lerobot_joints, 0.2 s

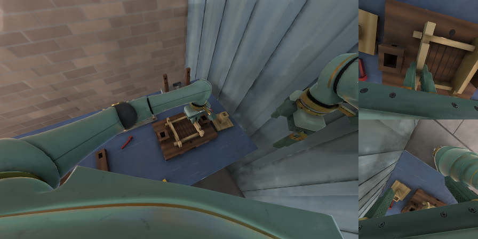R joints 59 61 -48 128 134 -137 31, 363 -279 262, 0 0 -100, -98 17 0, 110. L joints 58 3 -69 74 89 -117 135, 463 -11 89, 0 1 -100, -57 82 0, 11. Torso joints 391. Base. Camera 118 12 615, 54 9 -84, 17 -99 0
{"right_j1.pos": 58.7, "right_j2.pos": 61.0, "right_j3.pos": -47.9, "right_j4.pos": 128.3, "right_j5.pos": 134.0, "right_j6.pos": -136.8, "right_j7.pos": 31.4, "right_grip.pos": 100, "left_j1.pos": 58.0, "left_j2.pos": 3.2, "left_j3.pos": -68.8, "left_j4.pos": 73.7, "left_j5.pos": 88.5, "left_j6.pos": -116.6, "left_j7.pos": 135.4, "left_grip.pos": 10, "t1.pos": 391.1, "forward.pos": 0.0, "left.pos": 0.0, "turn_left.pos": 0.0}

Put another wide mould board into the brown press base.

{"right_j1.pos": 58.7, "right_j2.pos": 61.0, "right_j3.pos": -48.0, "right_j4.pos": 128.3, "right_j5.pos": 134.0, "right_j6.pos": -136.8, "right_j7.pos": 31.5, "right_grip.pos": 100, "left_j1.pos": 57.6, "left_j2.pos": 3.0, "left_j3.pos": -68.9, "left_j4.pos": 72.9, "left_j5.pos": 87.5, "left_j6.pos": -115.6, "left_j7.pos": 134.4, "left_grip.pos": 0, "t1.pos": 391.1, "forward.pos": 0.3, "left.pos": 0.0, "turn_left.pos": 0.0}
